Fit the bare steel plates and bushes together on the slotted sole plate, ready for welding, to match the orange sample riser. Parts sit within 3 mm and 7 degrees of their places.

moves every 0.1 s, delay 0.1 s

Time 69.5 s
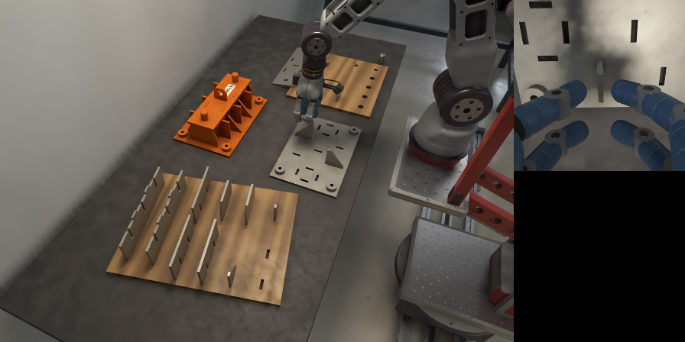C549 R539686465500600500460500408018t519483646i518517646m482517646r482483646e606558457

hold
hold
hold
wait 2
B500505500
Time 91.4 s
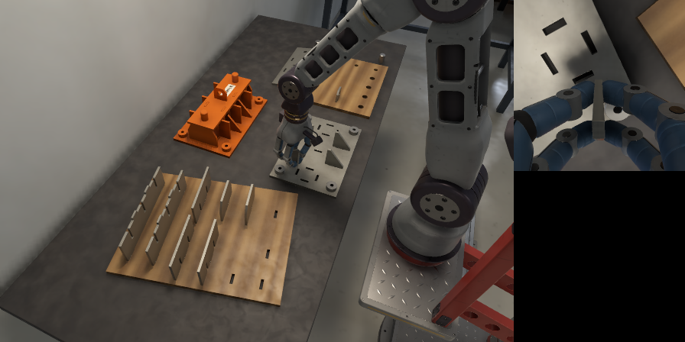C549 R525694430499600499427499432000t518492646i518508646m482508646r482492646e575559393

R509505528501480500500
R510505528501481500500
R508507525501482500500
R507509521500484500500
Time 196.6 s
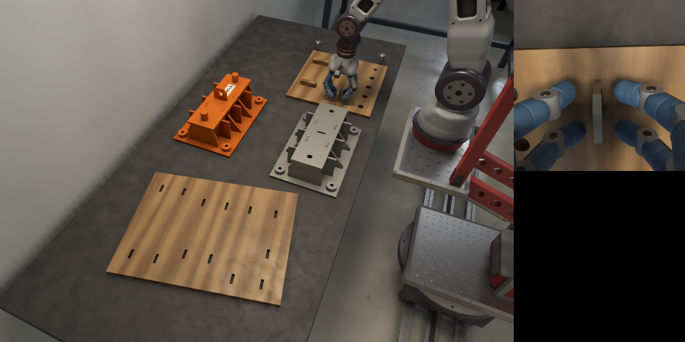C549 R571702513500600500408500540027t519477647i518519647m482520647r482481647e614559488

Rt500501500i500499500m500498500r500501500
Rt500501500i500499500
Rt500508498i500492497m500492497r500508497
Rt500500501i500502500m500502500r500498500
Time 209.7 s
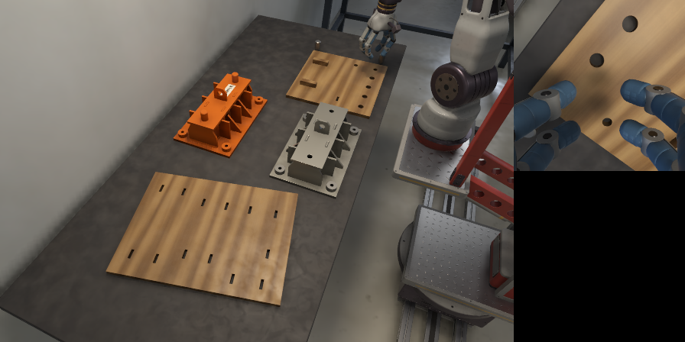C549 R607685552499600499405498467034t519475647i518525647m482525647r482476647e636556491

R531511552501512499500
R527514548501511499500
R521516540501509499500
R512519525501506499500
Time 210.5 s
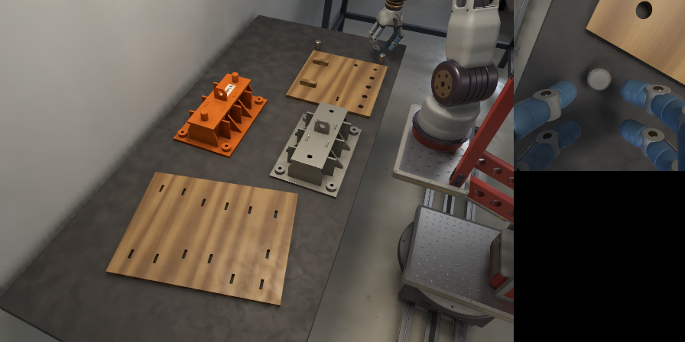C549 R623696579500600500401500489034t519475647i518525647m482525647r482476647e636564515

hold
R500510499
R500519498
R500521498
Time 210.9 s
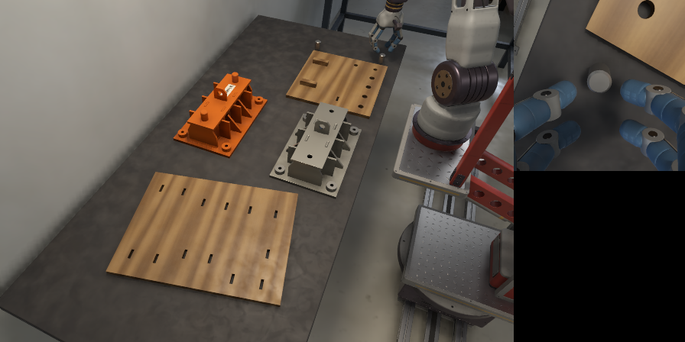C549 R623698578500600500401500488034t519475647i518525647m482525647r482476647e636564516

R500515499
R500508500
hold
hold
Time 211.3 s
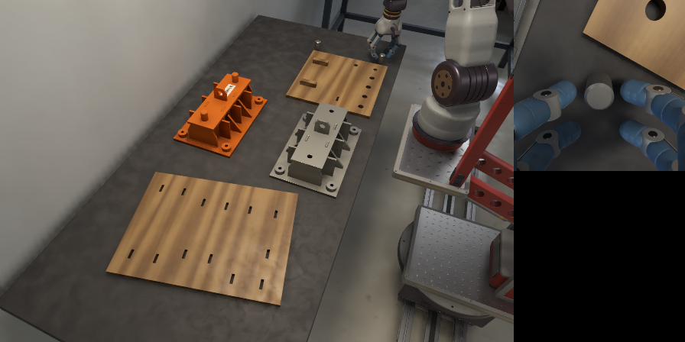C549 R623703578500600500401500488034t519475647i518525647m482525647r482476647e635567520

R500501500t500502500i500498500m500498500r500502500
Rt500506500i500495500m500495500r500506500
R500501500t500509500i500491500m500491500r500509500
Rt500506500i500490500m500490500r500506500
Rt500506500i500495500m500495500r500506500
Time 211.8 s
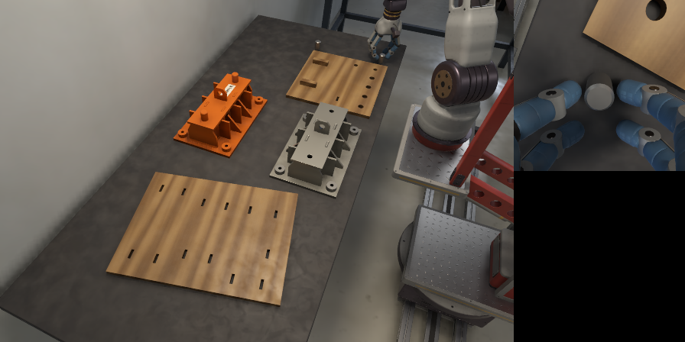C549 R623704578500600500401500488024t519481647i518520647m482520647r482480647e635567520

Rt500502499i500498499m500499499r500502499
Rt500506497i500492496m500494497r500507497
Rt500510496i500485494m500488495r500512495
Rt500512495i500482493m500486494r500514494
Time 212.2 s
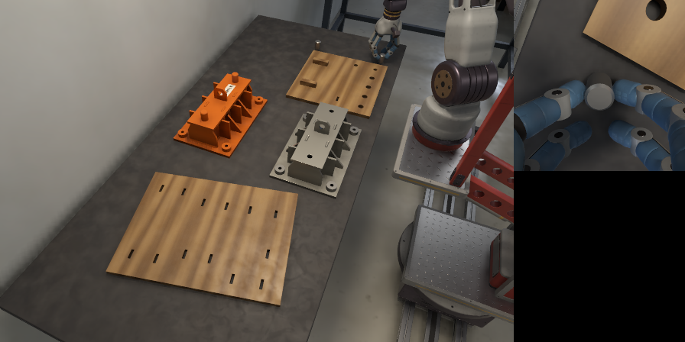C549 R623704578500600500401500488018t519483647i518517647m482514646r482486646e635567521

R500500500
Rt500512495r500507497
hold
Rm500494498
hold
R500499500
R500497499
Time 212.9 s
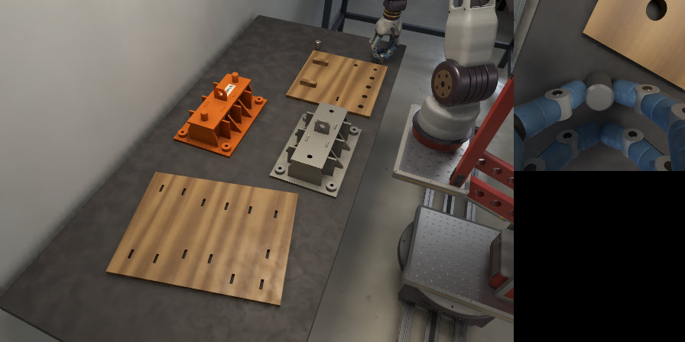C549 R623704578500600500401500488017t519484646i518516646m482506643r482494643e635567521

R499490498
R497484495500499500500
R490481485500497500500
R483482472500496500500
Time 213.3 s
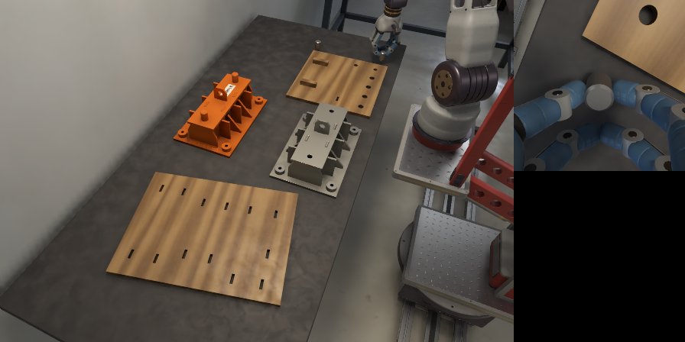C549 R622699577500600500401500488017t519484646i518516646m482506643r482494643e635565518

R475482461500495500500
R471483456500494500500
R468485454500493500500
R468487453499493500500
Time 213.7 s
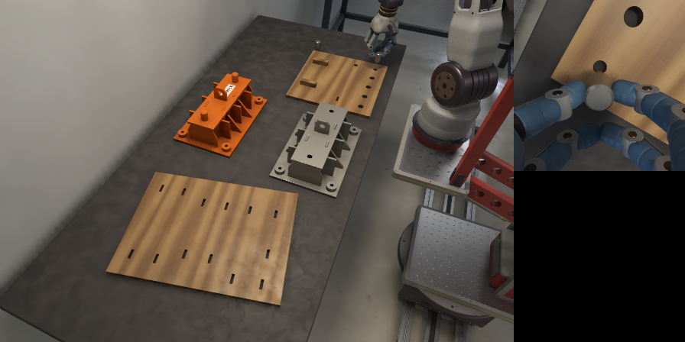C549 R612693561500600501402500480017t519484646i518516646m482506643r482494643e633560504

R467488453499493500500
R468489453499492501500
R469490454499492501500
R470490454499493500500
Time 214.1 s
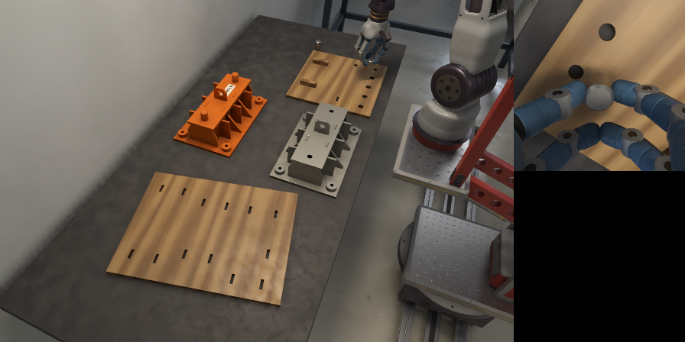C549 R599688542500600501405500470016t519484646i518516646m482506643r482494643e633556490

R469490454499493500500
R468489454499493501500
R468489453499493501500
R468488452499493500500
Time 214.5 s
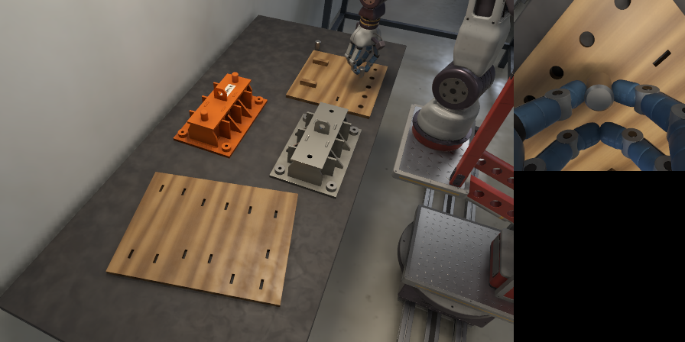C549 R586684524500600501408500461016t519484646i518516646m482506643r482494643e635554480

R467489453499493500500
R466491453499493501500
R466492453499493501500
R467491453499492500500
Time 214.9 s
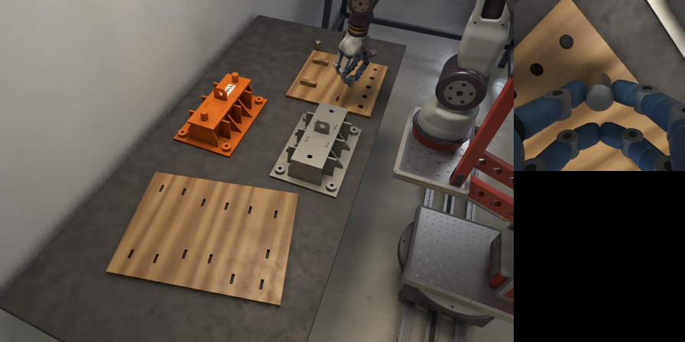C549 R573680505500600501412500452016t519484646i518516646m482506643r482494643e636553474

R467492453499492500500
R468494453499493500500
R472498457499494501500
R477502464499495501500
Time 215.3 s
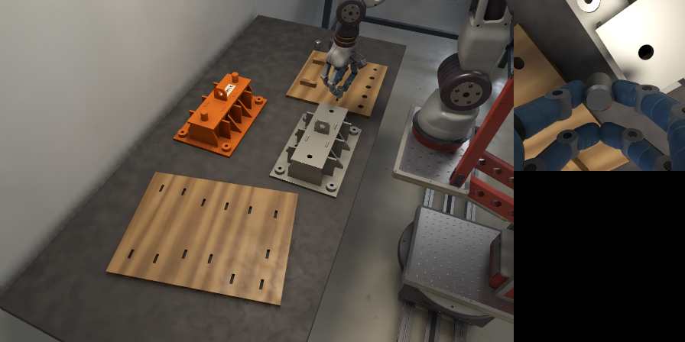C549 R561677487501600501417501444016t519484646i518516646m482506643r482494643e632554472

R485508476499496500500
R491511487499498500500
R496508496
hold
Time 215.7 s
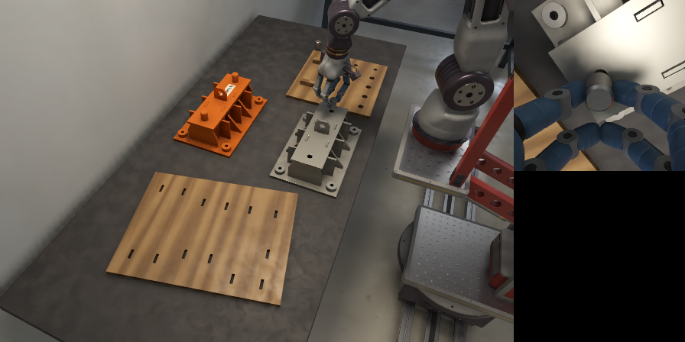C549 R556680478500600501420501440016t519484646i518516646m482506643r482494643e626555471

hold
R500500500
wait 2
R501501500
R501504500
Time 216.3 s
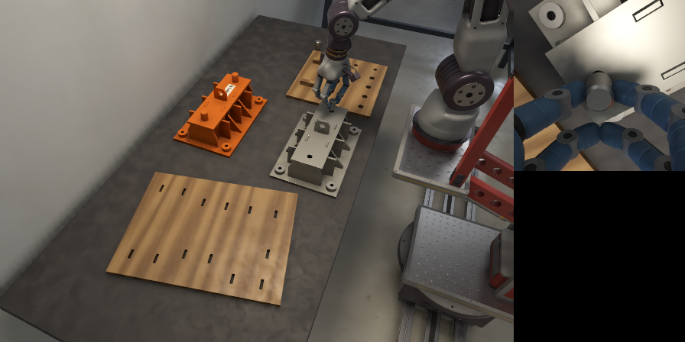C549 R555681478500600500420500440016t519484646i518516646m482506643r482494643e625555471

R500506499
R500506499
R501506499
R501505500
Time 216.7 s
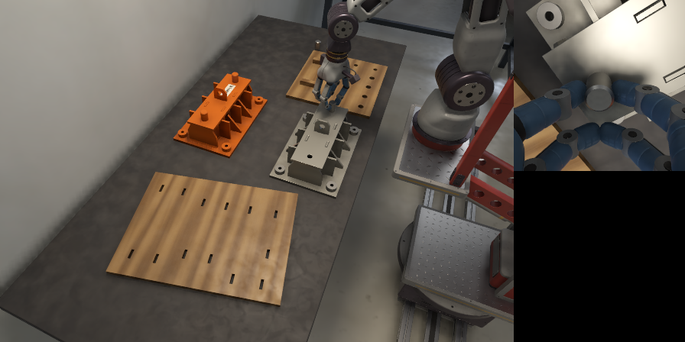C549 R556683478500600500420500440016t519484646i518516646m482506643r482494643e624555471

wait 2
Rt500509497i500487495m500495498r500505498
R500500500t500503499i500495499m500498499r500502499
R500499500t500499500i500501500m500501500r500499500
hold
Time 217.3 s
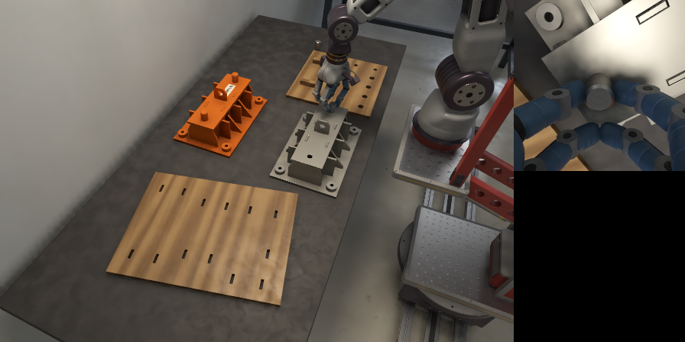C549 R556684478500600500420500440018t519483646i518517647m482507643r482494643e623555471

R500499500t500499500m500501500r500499500
Ri500501500m500501500r500499500
R501498500t500497500i500503500m500503500r500497500
R501496500t500494500i500507500m500511502r500490502
R501487500t500493500m500514503r500486503
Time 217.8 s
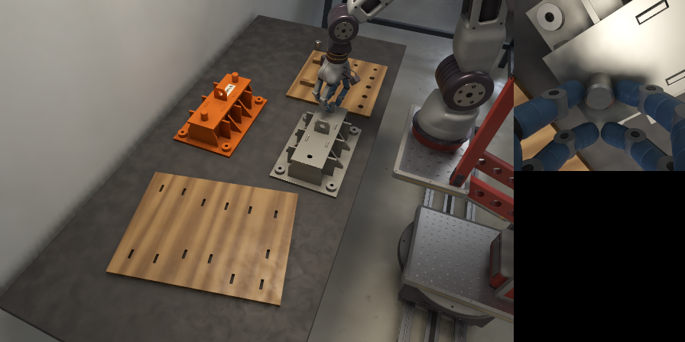C549 R556683478500600500420500440024t519480647i518520647m482509643r482491643e624555471

R500479501t500496500i500504500m500512503r500487503
R500472507m500508502
R500473516500501500500r500495501
R502478531500503500500
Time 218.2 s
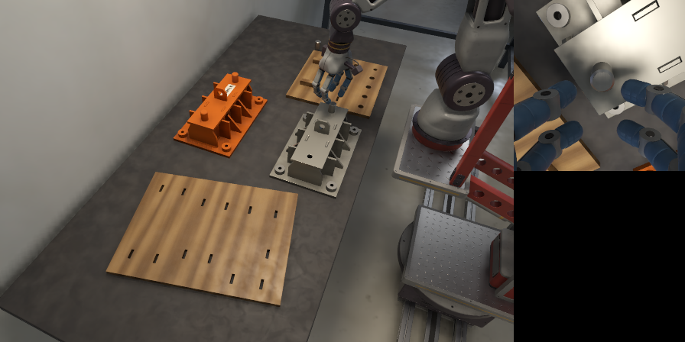C549 R556674479500600500420500440034t519475647i518525647m482523647r482477646e629554471

R502487543500504500500
R503496553500504500500m500501500
R503503557501504500500
R504507559501505499500
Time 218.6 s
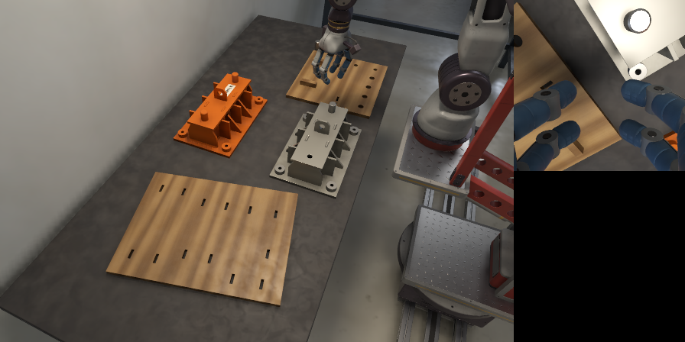C549 R557670497499600499417499445034t519475647i518525647m482524647r482475647e632554473

R503509558501505499500
R502510559501505500500
R502510559501504500500
R502510558501504500500
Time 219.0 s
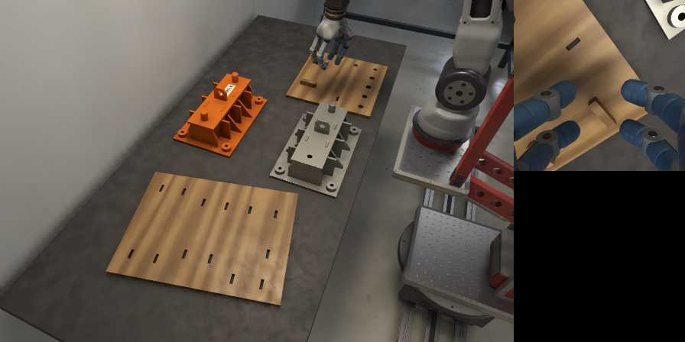C549 R558673520500600499413499450034t519475647i518525647m482525647r482475647e626555480

R501509557501505500500
R500510557501505500500
R500510558501504500500
R502511558501504500500
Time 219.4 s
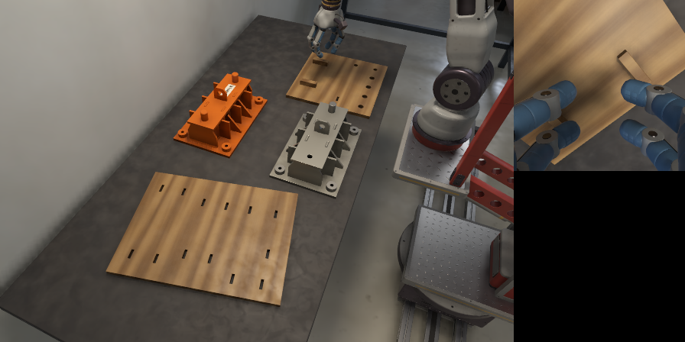C549 R559677543500600499410500456034t519475647i518525647m482525647r482475647e618559492

R503511558501505500500
R503512557501505500500
R503512557501505500500
R503512557501505500500
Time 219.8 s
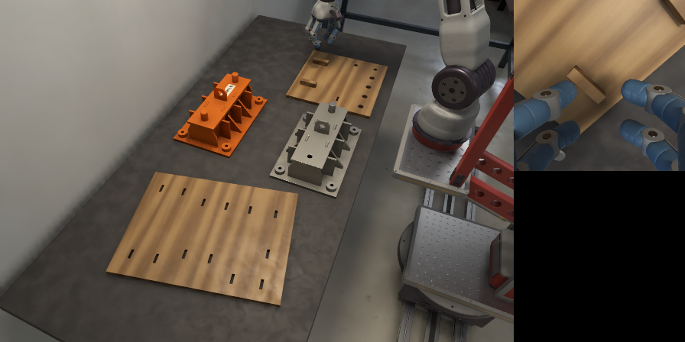C549 R560681566500600500408500462034t519475647i518525647m482525647r482475647e612565506

R502512558501504500500
R501512558501504500500
R501513556500504500500
R501516550500504500500
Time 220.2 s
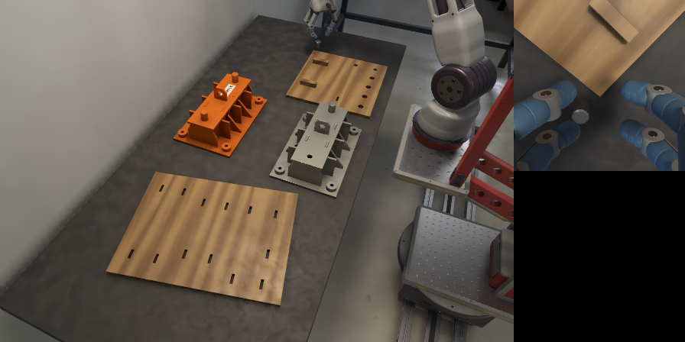C549 R561686589500600500405500467034t519475647i518525647m482525647r482475647e608574521

R500519541501504500500
R500521525
R501519510
R501512502
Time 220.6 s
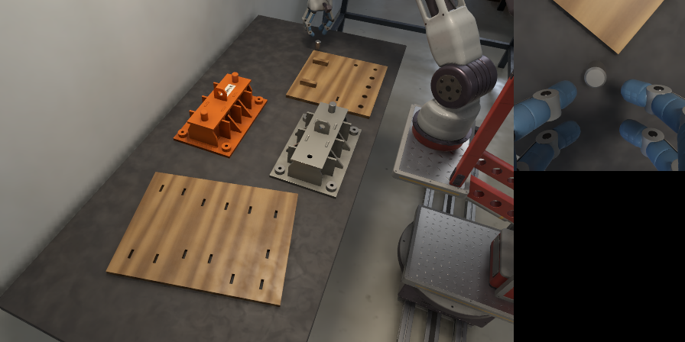C549 R561694603500600500404500471034t519475647i518525647m482525647r482475647e605584533

hold
R500501500
hold
hold
R501509499
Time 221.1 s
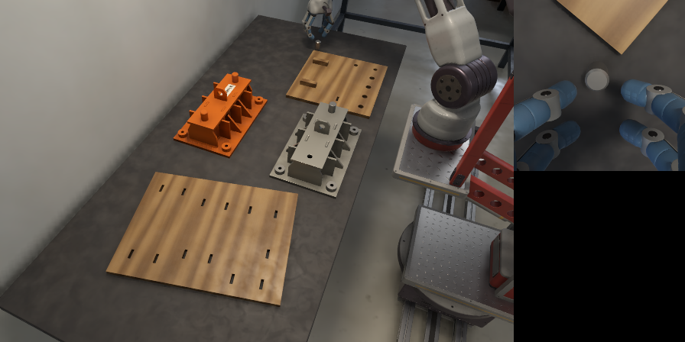C549 R561696604500600500404500471034t519475647i518525647m482525647r482475647e605586534

R502518498
R502521498
R501514499
R500508500
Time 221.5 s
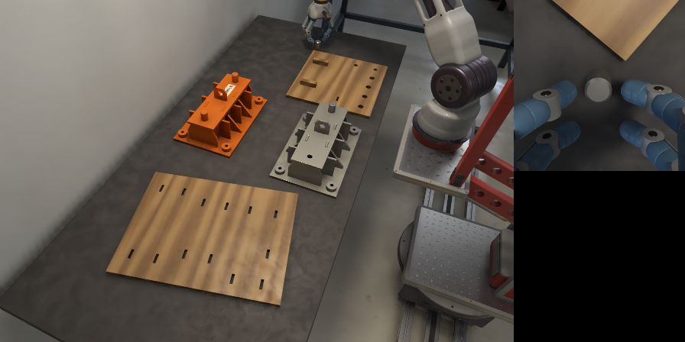C549 R562701603500600500404500471034t519475647i518525647m482525647r482475647e604587535

hold
hold
hold
R500501500t500504500i500496500m500496500r500504500
Rt500507500i500493500m500492500r500507500
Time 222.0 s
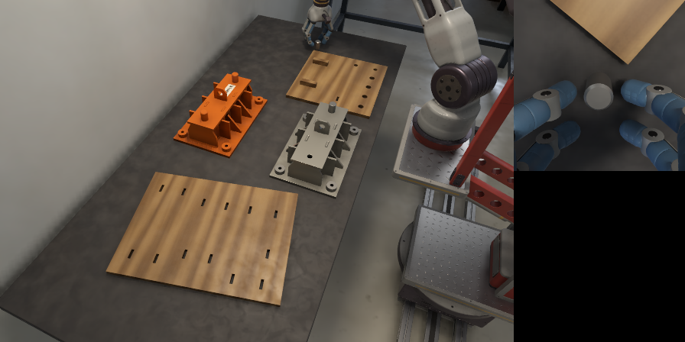C549 R562703603500600500404500471034t519475647i518525647m482525647r482475647e603588536

Rt500510500i500490500m500490500r500510500
Rt500505500i500495500m500494500r500506500
R500501500t500505500i500494500m500494500r500506500
Rt500503498i500495498m500496498r500504498
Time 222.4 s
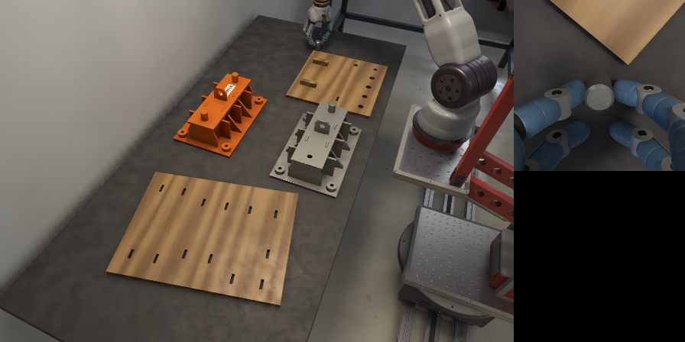C549 R562703603500600500404500471019t519483647i518518647m482516647r482484647e603588536

Rt500508497i500489496m500490496r500509496
R500500500t500512495i500483492m500486493r500514493
Ri500483493
Rt500513495i500483493m500492497r500508497
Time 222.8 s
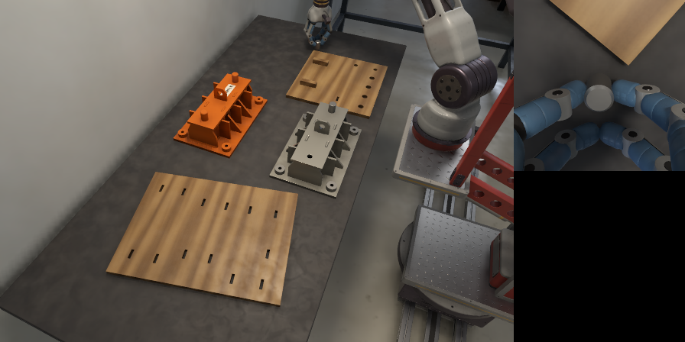C549 R562704603500600500404500471017t519484646i518516646m482506643r482493643e603588536

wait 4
R500499500
R500496499
R500490498
R499484494
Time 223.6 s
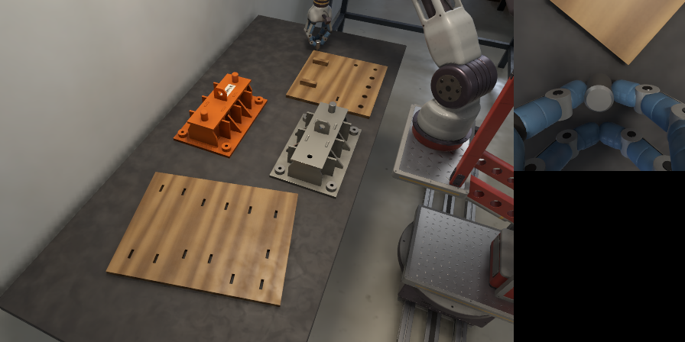C549 R562703603500600501404500471016t519484646i518516646m482506643r482494643e603588536

R497481481
R495479466499499500500
R493480453499498500500
R491482448
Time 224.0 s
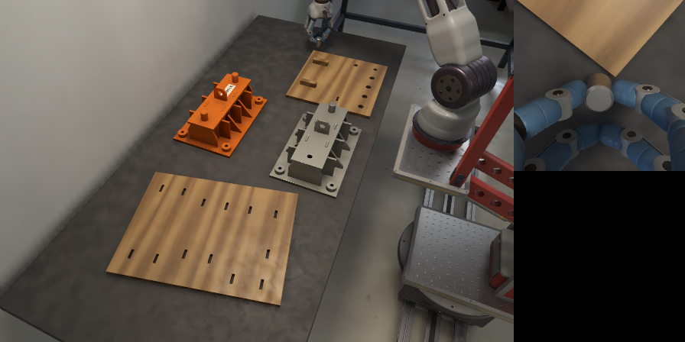C549 R561696596500600500404500471016t519484646i518516646m482506643r482494643e605582530

R491485444500498500500
R491487443
R491488441499498500500
R491489441
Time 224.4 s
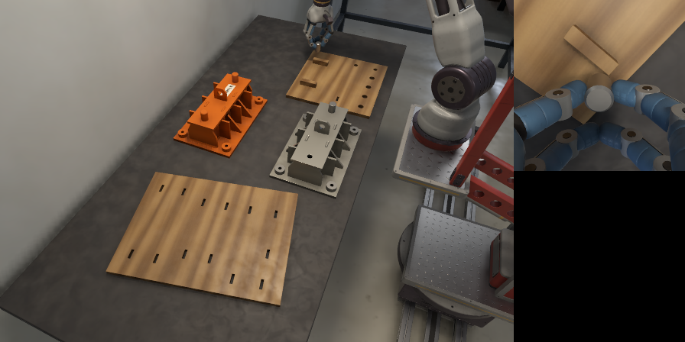C549 R557690574500600501405500468016t519484646i518516646m482506643r482494643e607572515

R492489442499498500500
R492489443
R491488443500498500500
R491489442
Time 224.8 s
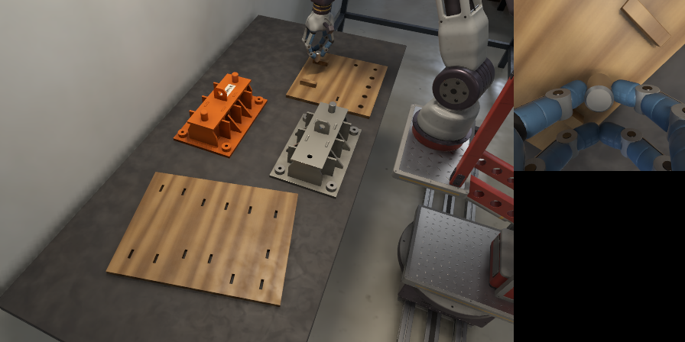C549 R554686551500600500406500466016t519484646i518516646m482506643r482494643e609564501

R491489442499498500500
R492489442
R492487442499498500500
R491486442
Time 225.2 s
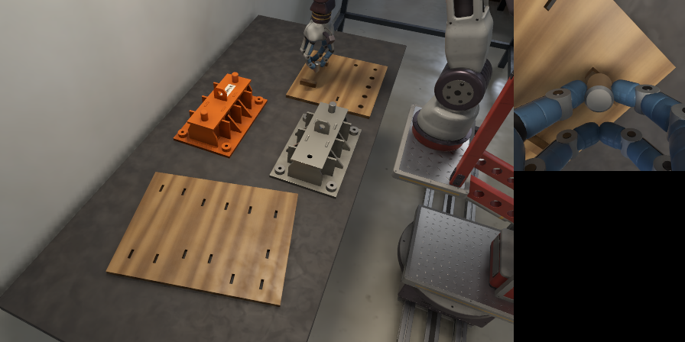C549 R550681528500600501407500464016t519484646i518516646m482506643r482494643e613560489

R490486443499498500500
R491487443499498500500
R491487442499498500500
R491487442
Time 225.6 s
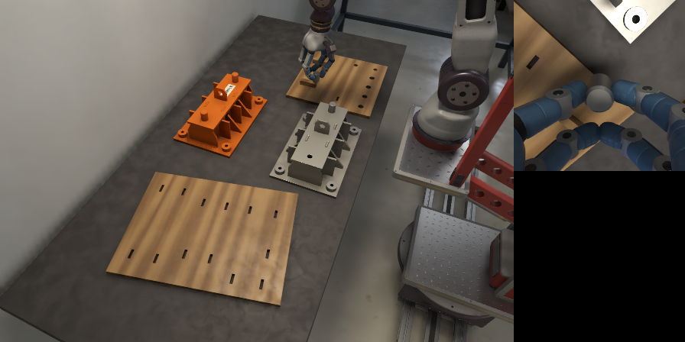C549 R547676505500600501408500462016t519484646i518516646m482506643r482494643e618557479

R491488442499498500500
R492488443
R491488443499498500500
R491488442
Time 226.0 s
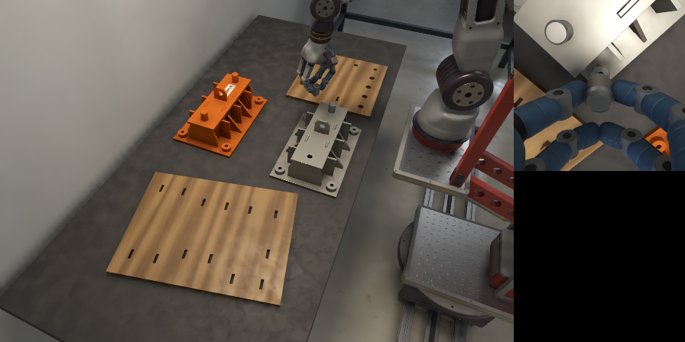C549 R543671481500600501408500460016t519484646i518516646m482506643r482494643e621556472

R490488441499498500500
R490489441
R490492442499498500500
R491496443499498500500
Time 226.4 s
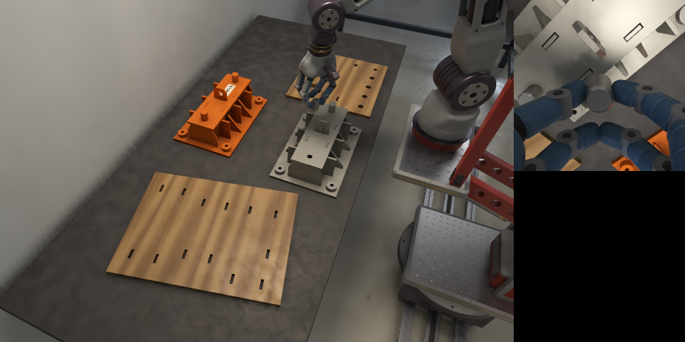C549 R540666458500600501409500458016t519484646i518516646m482506643r482494643e621556466

R491505446
R492514451499499500500
R494527463499499500500
R496534476
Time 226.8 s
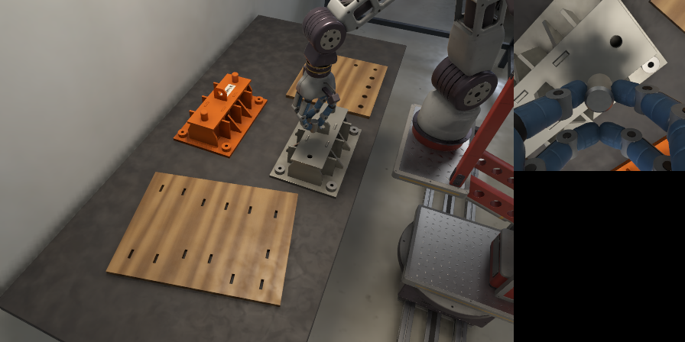C549 R536668436500600501410500456016t519484646i518516646m482506643r482494643e615558460

R498532489
R499523496
R500511500
hold
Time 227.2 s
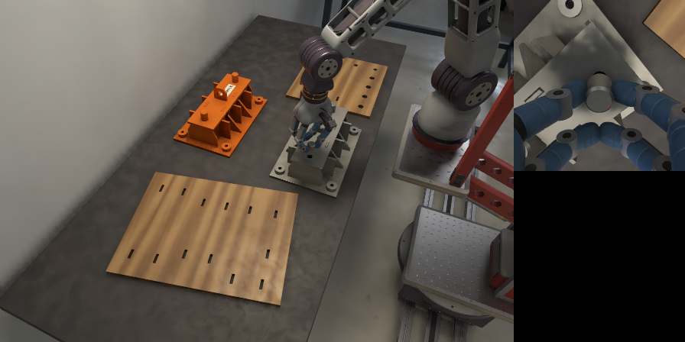C549 R535680430500600500410500455016t519485646i518516646m482506643r482494643e607561455

hold
hold
R500500501
R500501501
R500503500
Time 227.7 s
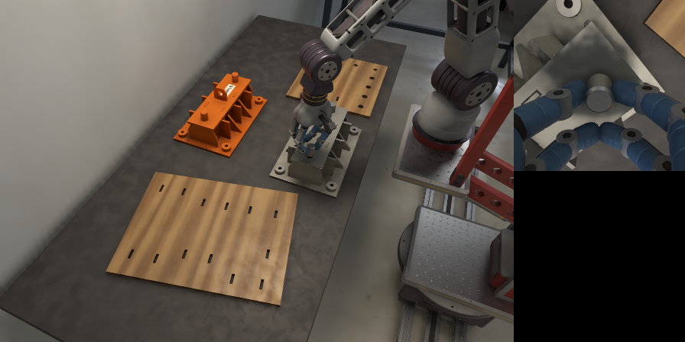C549 R535681430500600500410499456016t519485646i518516646m482506643r482494643e607561455

R500506500
R500507499
R500506499
R500503499
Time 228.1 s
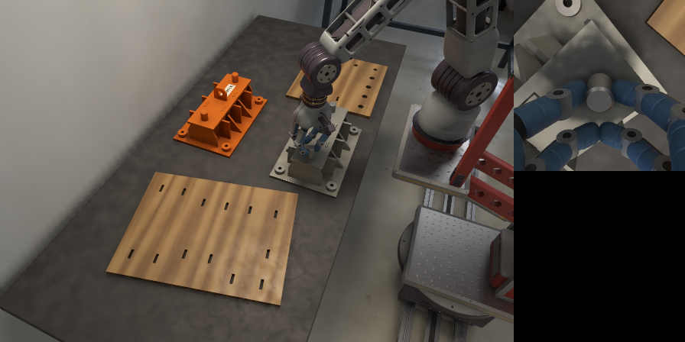C549 R535683430500600500410500456016t519485646i518516646m482506643r482494643e605562455

hold
hold
Rt500506498i500491498m500496499r500504499
R500499500t500501500i500499500m500499500r500501500
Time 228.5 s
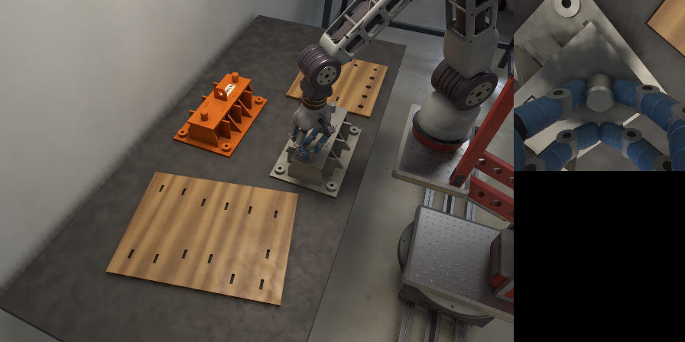C549 R535684430500600500410500456016t519485646i518516646m482506643r482494643e605562455

Rt500499500i500501500m500501500r500499500
R500499500
Rt500499499i500500499m500501499r500499499
R500498500i500501500m500501500r500499500
R500498500t500495499i500504499m500505500r500495500
